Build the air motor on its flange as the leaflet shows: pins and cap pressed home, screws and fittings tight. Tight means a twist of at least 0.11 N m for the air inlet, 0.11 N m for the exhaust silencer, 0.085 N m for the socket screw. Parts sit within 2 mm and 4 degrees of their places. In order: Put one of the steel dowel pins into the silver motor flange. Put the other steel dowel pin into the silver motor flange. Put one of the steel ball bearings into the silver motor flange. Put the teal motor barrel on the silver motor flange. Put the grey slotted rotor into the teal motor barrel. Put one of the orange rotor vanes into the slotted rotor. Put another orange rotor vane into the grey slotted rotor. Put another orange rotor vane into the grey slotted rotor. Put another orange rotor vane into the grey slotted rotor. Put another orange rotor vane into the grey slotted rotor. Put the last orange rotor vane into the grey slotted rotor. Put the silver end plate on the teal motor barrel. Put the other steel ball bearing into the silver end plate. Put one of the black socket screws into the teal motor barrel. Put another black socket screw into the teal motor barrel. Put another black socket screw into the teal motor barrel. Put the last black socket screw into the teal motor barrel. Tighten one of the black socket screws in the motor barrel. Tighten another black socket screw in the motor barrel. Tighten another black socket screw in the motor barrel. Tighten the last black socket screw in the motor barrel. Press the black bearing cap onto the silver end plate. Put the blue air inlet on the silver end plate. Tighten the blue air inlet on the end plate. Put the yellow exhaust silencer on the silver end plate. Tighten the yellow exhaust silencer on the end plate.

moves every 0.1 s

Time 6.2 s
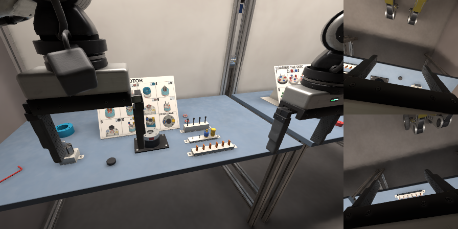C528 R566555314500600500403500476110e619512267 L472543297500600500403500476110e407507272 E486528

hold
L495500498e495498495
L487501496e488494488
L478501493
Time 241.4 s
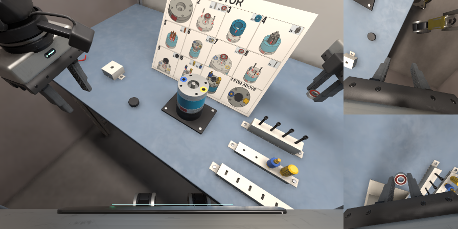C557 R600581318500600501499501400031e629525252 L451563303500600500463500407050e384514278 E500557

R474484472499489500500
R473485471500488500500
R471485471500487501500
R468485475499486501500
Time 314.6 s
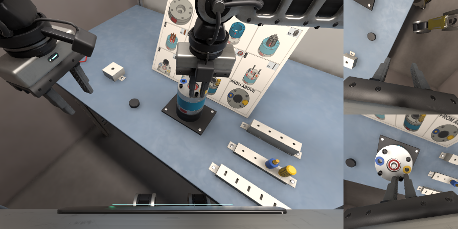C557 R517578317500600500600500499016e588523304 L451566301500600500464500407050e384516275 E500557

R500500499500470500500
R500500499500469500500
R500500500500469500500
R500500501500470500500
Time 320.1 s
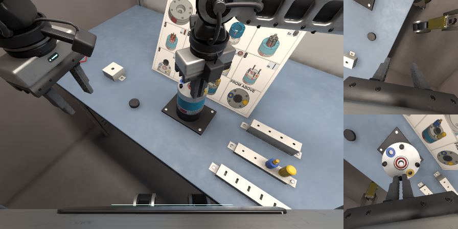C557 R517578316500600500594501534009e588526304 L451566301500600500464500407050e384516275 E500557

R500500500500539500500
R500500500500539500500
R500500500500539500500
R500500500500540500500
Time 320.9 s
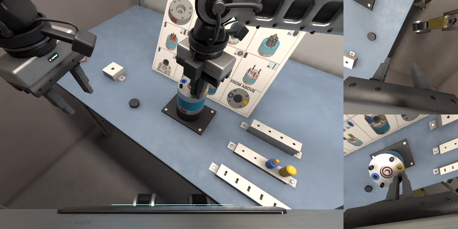C557 R517578316500600500566500425009e588526304 L451566301500600500464500407050e384516275 E500557

R500500500500539500500
R500500500500533500500
R500500500500518500500
hold
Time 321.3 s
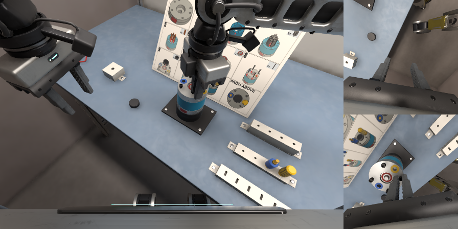C557 R517578316500600500533500406009e588526304 L451566301500600500464500407050e384516275 E500557

hold
R500500500500500500508
hold
hold
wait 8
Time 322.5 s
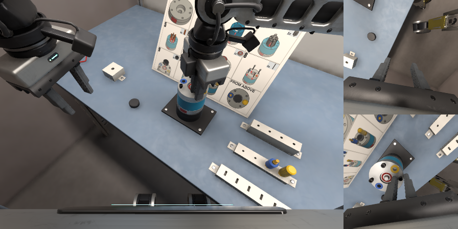C557 R517578316500600500533500406017e588526304 L451566301500600500464500407050e384516275 E500557

R500500500500495500500
R500500500500483500500
R500500500500474500500
R500500500500470500500
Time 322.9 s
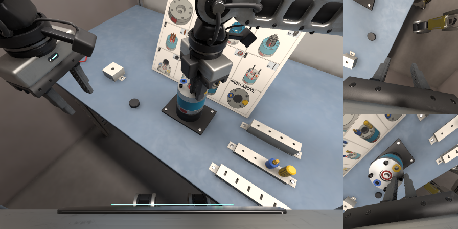C557 R517578316500600500553500416017e588526304 L451566301500600500464500407050e384516275 E500557

R500500500500469500500
R500500500500470500500
R500500500500470500500
R501500500500469500500
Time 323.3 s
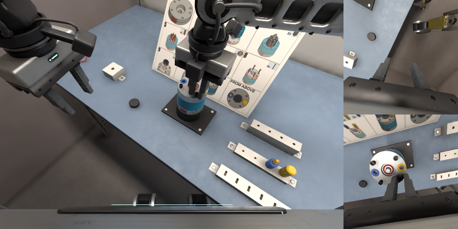C557 R517578316500600500586500449017e588527304 L451566301500600500464500407050e384516275 E500557

R501500500500469500500
R500500500500470500500
R500500501500470500500
R500500501500470500500
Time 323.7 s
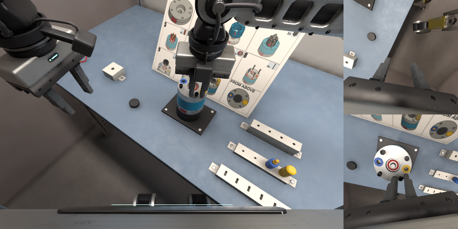C557 R517578317500600500600500493017e588527304 L451566301500600500464500407050e384516275 E500557

R500500500500470500500
R500500500500469500500
R500500500500469500500
R500500500500470500500
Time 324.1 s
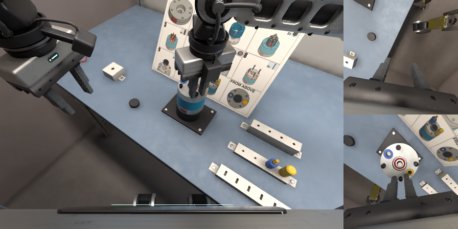C557 R517578317500600500592500538017e588528304 L451566301500600500464500407050e384516275 E500557

R500500499500470500500
R500500499500469500500
R500500500500469500500
R500500500500470500500
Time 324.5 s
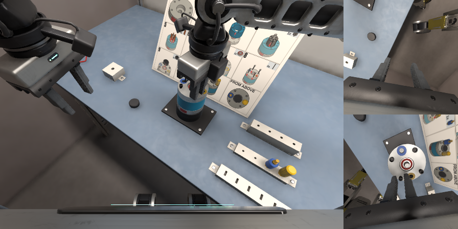C557 R517578316500600500565500576017e588528304 L451566301500600500464500407050e384516275 E500557

R500500500500470500500
R500500500500470500500
R500500500500470500500
R499500500500469500500
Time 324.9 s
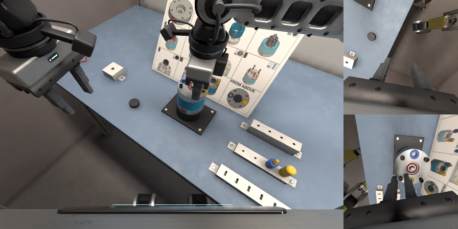C557 R517578316500600500525500597017e588528304 L451566301500600500464500407050e384516275 E500557

R499500500499469500500
R500500500499470500500
R501500500500470500500
R501500500500474500500
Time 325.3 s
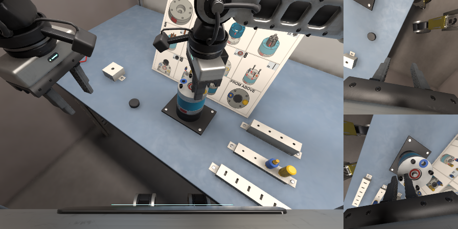C557 R517578316501600500478500598017e588528304 L451566301500600500464500407050e384516275 E500557

R500500500500486500500
hold
hold
hold
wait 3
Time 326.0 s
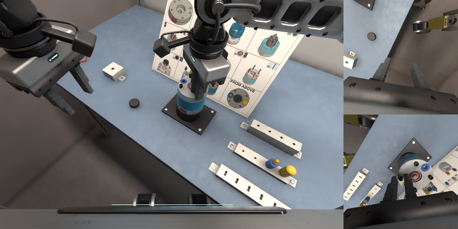C557 R517578316501600500467500594017e588528304 L451566301500600500464500407050e384516275 E500557

R500500500500500500496
hold
R500500500500500500497
hold
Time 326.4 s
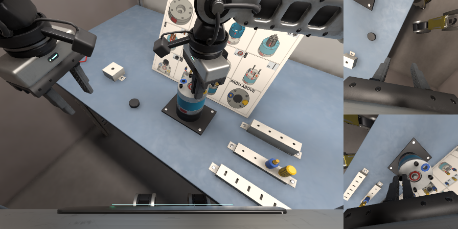C557 R517578316501600500466500594009e588528304 L451566301500600500464500407050e384516275 E500557

R500500500500500500497
hold
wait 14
R500500500500506500500
R500500500500522500500
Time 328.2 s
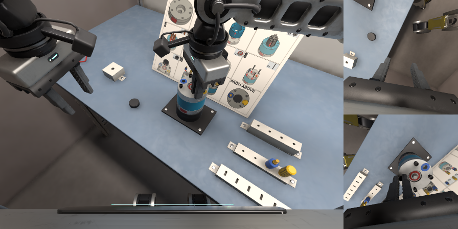C557 R517578316501600500470500595009e588528304 L451566301500600500464500407050e384516275 E500557

R500500500500535500500
R500500500500539500500
R500500500500539500500
R500500500500539500500
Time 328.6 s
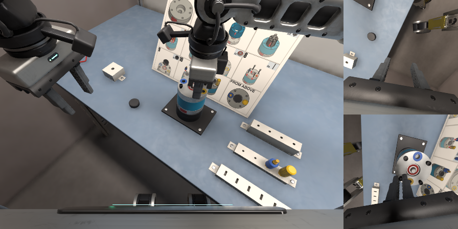C557 R517578317500600500525500597009e588529304 L451566301500600500464500407050e384516275 E500557

R500500500500539500500
R500500500500539500500
R500500500500539500500
R500500500500539500500
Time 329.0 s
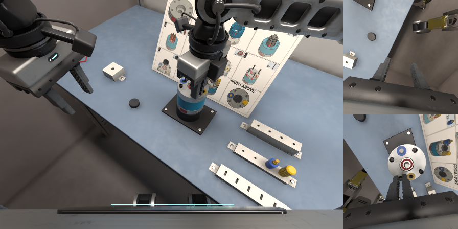C557 R517578317500600499575500566009e588529304 L451566301500600500464500407050e384516275 E500557

R500500500500539500500
R500500500500540500500
R500500500500540500500
R500500500500539500500
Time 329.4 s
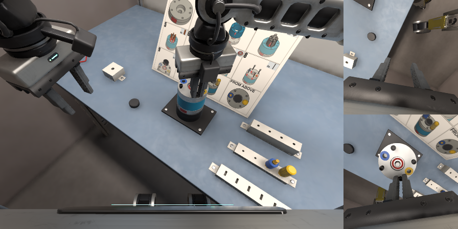C557 R517578317500600499599500512009e588530304 L451566301500600500464500407050e384516275 E500557

R500500500500539500500
R500500500500539500500
R500500500500539500500
R500500500500539499500
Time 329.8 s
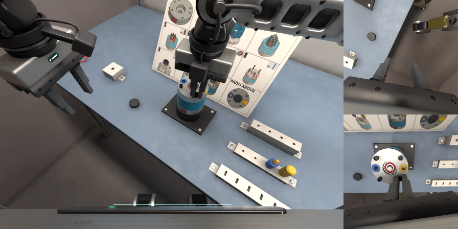C557 R517578317499600500589500454009e588530304 L451566301500600500464500407050e384516275 E500557

R500500500500539499500
R500500500500540500500
R500500500500540500500
R500500500500533500500
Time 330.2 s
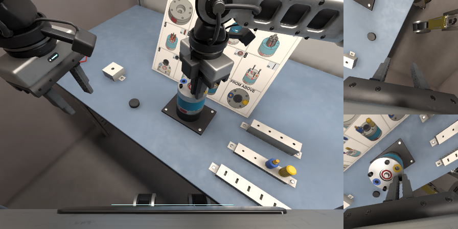C557 R517578316500600500547500412009e588530304 L451566301500600500464500407050e384516275 E500557

R500500500500517500500
R500500500500505500500
hold
hold
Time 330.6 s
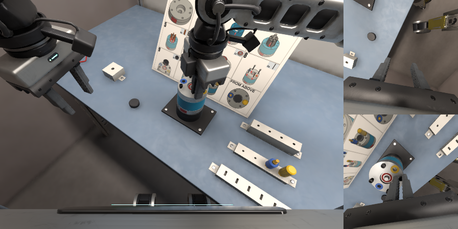C557 R517578316500600500533500406009e588530304 L451566301500600500464500407050e384516275 E500557

R500500500500500500508
hold
hold
hold
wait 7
